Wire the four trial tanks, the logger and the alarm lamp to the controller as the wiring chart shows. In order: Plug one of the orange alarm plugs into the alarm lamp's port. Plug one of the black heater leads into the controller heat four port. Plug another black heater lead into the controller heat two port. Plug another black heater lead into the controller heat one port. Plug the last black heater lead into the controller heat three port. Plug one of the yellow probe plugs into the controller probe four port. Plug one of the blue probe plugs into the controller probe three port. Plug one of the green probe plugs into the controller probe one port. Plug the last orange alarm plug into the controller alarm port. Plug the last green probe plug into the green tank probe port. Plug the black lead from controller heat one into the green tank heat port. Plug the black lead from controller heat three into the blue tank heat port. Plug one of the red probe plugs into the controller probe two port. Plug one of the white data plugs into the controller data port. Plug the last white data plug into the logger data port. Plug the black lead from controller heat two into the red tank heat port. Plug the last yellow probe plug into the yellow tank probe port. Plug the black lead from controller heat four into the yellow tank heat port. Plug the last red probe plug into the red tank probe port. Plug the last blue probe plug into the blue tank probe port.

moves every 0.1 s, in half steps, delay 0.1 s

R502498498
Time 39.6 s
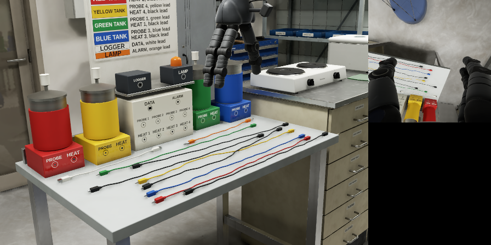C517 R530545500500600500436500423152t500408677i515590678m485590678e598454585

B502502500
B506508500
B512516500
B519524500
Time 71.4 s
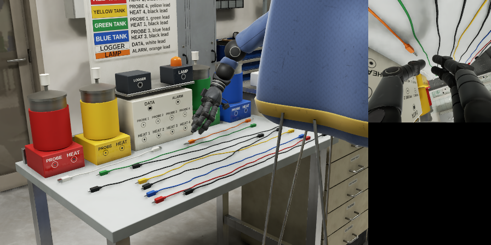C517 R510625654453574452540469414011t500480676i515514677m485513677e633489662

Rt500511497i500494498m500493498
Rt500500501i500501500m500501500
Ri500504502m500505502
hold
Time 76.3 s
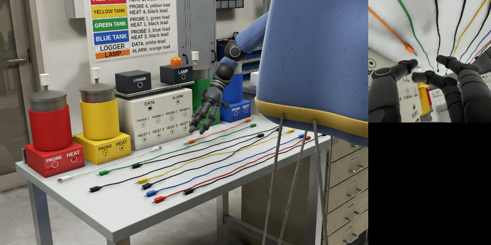C517 R510625654453574452540469414017t500460677i515525678m485475643e633489662

Rt500505498m500503498
Rt500504498m500503498
Rt500503498m500503498
Rt500502498m500501497
Rt500502498
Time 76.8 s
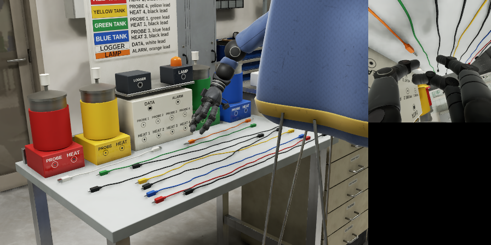C517 R510625654453574452540469414012t500466673i515525678m485477637e633489662

Rt500502498
Rt500502498
Rt500502498
Rt500502498
Rt500502498
Rt500502498
hold
hold
hold
hold
hold
hold
hold
hold
Rm500499496
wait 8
Rm500499495
hold
hold
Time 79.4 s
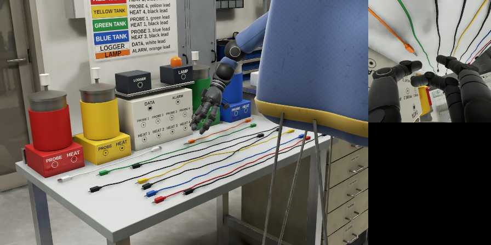C517 R510625654453574452540469414006t500471668i515525678m485476632e633489662

hold
hold
hold
hold
hold
hold
Rm500500495
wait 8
R500498498504496500500t500461508i500499500m500537549
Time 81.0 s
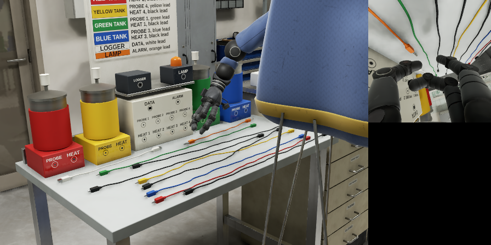C517 R510625654453574452540469414006t500471668i515525678m485475623e633489662

R500500500506490500500t500465508m500549555
R496500502510486502500t500471505e480506502
R494500506514482504500t500488500e484510500
R496502506518476504500t500493500
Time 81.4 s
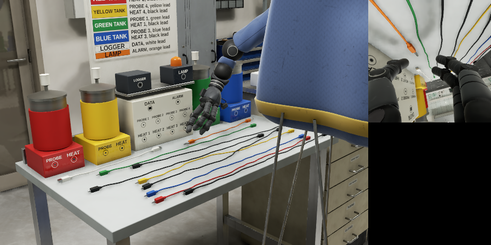C517 R510626655456577453547475416063t500437677i515524678m485520677e631489663

R496502506520474502500t500498499
R494502506520474502500t500509499e466496503
R496502508520474502500t500517500e474506501
R496504506520472504500t500517500
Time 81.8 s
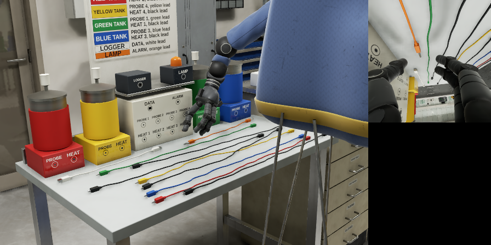C517 R509628657463582456563488424064t500437676i515524678m485524678e626488663

R494502508520474504500t500513500
R496504506520474502500t500512500e470500503
R494502506520474504500t500512500e480508500
R496504504520474504500t500512500
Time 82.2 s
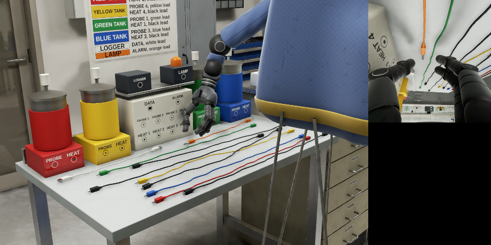C517 R508629659469587462578499437046t500455677i515524678m485524678e621487664

R496502506520474504500t500512500
R498506506520474502500t500512500
R498504506520474502500t500502499i500499499m500498499e480504500
R498502506518476502500t500507498i500493498m500493498e494514500
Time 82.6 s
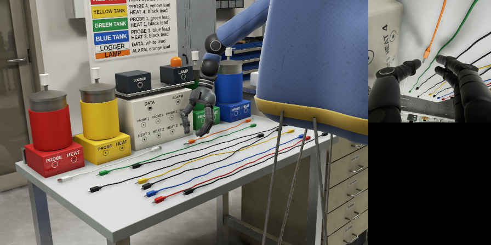C517 R508631661474591469588510454031t500470677i515524678m485524678e617485664

R500500506516480502500t500502500i500499500m500499500
R498498504512486502500t500510498i500495499m500495499
R498496500508492502500t500500501i500504501m500504501
R500500498504496500500t500501501
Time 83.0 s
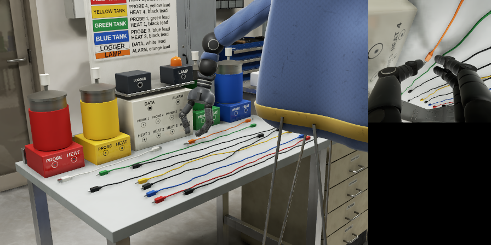C517 R507632663476594475593515468021t500475675i515520677m485520677e616486664

hold
hold
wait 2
Rt500503500i500492501m500497500
Ri500484494
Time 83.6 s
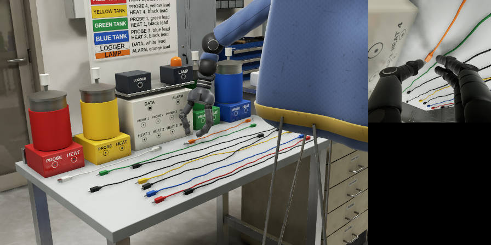C517 R507632663477594476594515469026t500475677i515524678m485524678e615486664

Rt500503500i500484494
Ri500485493
Ri500485492
Ri500486492
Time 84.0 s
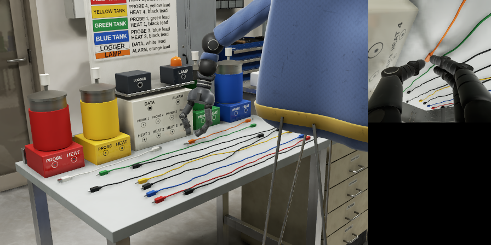C517 R507632663476594476594515469013t500478677i515507673m485521678e615486664

Ri500490493
hold
hold
R500500498
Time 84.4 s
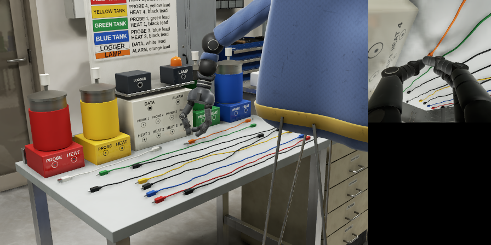C517 R507632663476594476594515469006t500478677i515494664m485521678e615486664

R498506498
R496510498
R496512500
R498514500
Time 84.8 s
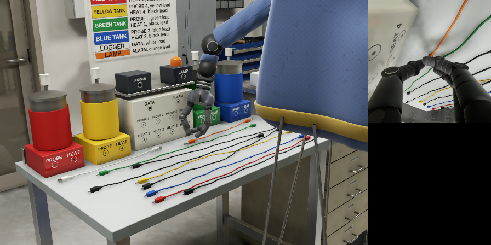C517 R507633663477594476594515469006t500478677i515493664m485521678e614487664

R500516500
R500514500
R500510498
R500508496
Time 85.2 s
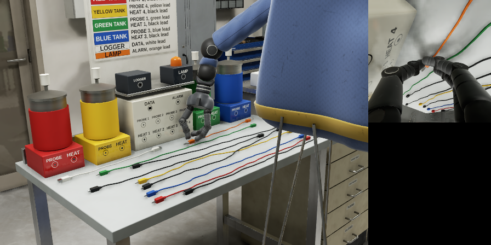C517 R506637664477594476594515469006t500478677i515493664m485521678e613489664

R500508496
R500506496
R500504498
R500504498m500501501
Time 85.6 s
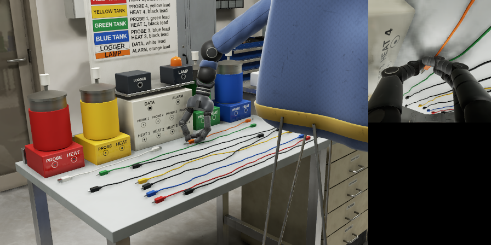C517 R506639664477594476594515469006t500478677i515493664m485520677e612490664

Rm500502502
Rm500502503
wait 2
Rm500504503
hold
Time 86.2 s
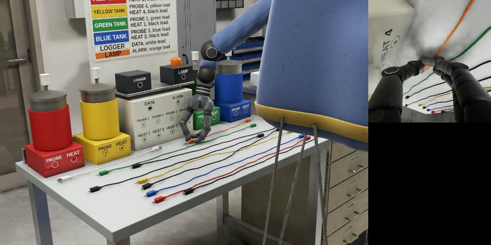C517 R506639664477594475594515469005t500478677i515493664m485519678e612490663

R498506498498500500500m500506502
R498508500496500496500m500507502
R498508498496500494500m500507501
R498508498498500496500m500507501
